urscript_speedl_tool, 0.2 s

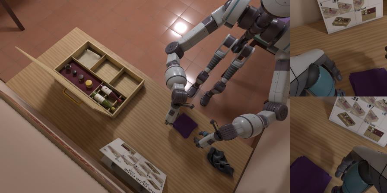R 308 1300 398, 28 95 14, -58 28 -76, 25, tips 21 35 154, 30 81 155, 6 81 155. L 475 1278 267, -5 90 44, 55 -34 76, 22, tips 21 -37 153, 30 -79 155, 6 -79 154. Base. Camera 2197, 7 91 40, 100 -8 0

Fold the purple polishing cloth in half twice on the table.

speedl(in_tool([-0.022, -0.024, 0.042, -0.42, -0.21, -0.03]), a=5) # right
rq_move(196) # right
set_thumb([0.000, 0.000, 0.000]) # right
set_index([0.000, 0.000, 0.000]) # right
set_middle([0.000, 0.000, 0.000]) # right
speedl(in_tool([-0.032, 0.034, 0.006, 0.39, -0.10, 0.13]), a=5) # left
rq_move(205) # left
set_thumb([-0.001, 0.005, 0.000]) # left
set_index([0.000, 0.000, 0.000]) # left
set_middle([0.000, -0.006, 0.000]) # left
set_base([0.000, 0.000, 0.00])
